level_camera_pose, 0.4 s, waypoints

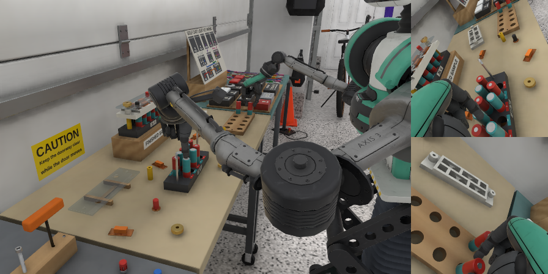R 192 383 1293, 0 100 0, -96 0 26, 9, tips 15 29 124, 15 62 126, 6 43 74, -10 40 66, -21 39 60. L -51 335 729, 8 99 10, 8 10 -99, 18, tips 15 -23 124, 16 -69 125, 7 -43 68, -10 -41 60, -22 -40 54. Base. Camera 1298, 0 38 92, 100 0 0
R548596573500600500404500526009t500500500i500500500m500500500r500500500l500500500 L487584432508599510508510401018t500500500i500500500m500500500r500500500l500500500 B500500500

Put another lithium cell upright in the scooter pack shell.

R548590573500600500404501526000t503528489i505472487m500500495r500500495l501500497 L490575421516593531533525409017t500499500i500499500m500500505r500501505l500500505
